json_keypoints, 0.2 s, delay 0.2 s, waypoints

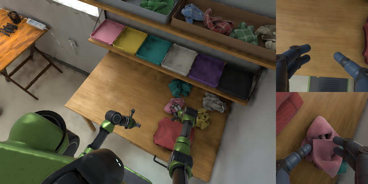R 692 -79 815, 48 57 -67, 43 51 74, 43, tips 0 -30 146, 12 29 147, -12 30 146. L 447 138 887, 42 0 -91, 0 -100 0, 45, tips 0 32 145, 12 -30 147, -12 -31 147. Base. Camera 79 -77 2017, 45 22 -86, 46 -89 1
{"right": {"points": [634.7, -147.2, 895.2, 678.8, -95.2, 791.6, 705.6, -63.0, 838.2], "thumb": [0.0, -30.3, 145.5], "index": [11.5, 29.4, 146.7], "middle": [-11.5, 29.6, 146.4]}, "left": {"points": [396.3, 138.5, 995.4, 447.0, 105.8, 886.7, 446.9, 171.1, 886.6], "thumb": [0.0, 32.0, 145.4], "index": [11.5, -30.3, 146.7], "middle": [-11.5, -30.6, 146.8]}, "base": [0.0, 0.0, 0.000]}

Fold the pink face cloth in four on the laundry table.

{"right": {"points": [644.4, -141.3, 898.3, 688.1, -89.0, 794.6, 715.2, -57.1, 841.1], "thumb": [0.0, -29.9, 145.6], "index": [11.5, 28.5, 146.7], "middle": [-11.5, 28.7, 146.4]}, "left": {"points": [396.3, 138.5, 995.4, 447.0, 105.6, 886.7, 446.9, 171.3, 886.6], "thumb": [0.0, 32.3, 145.6], "index": [11.5, -30.2, 146.8], "middle": [-11.5, -30.5, 146.8]}, "base": [0.0, -0.7, 0.000]}
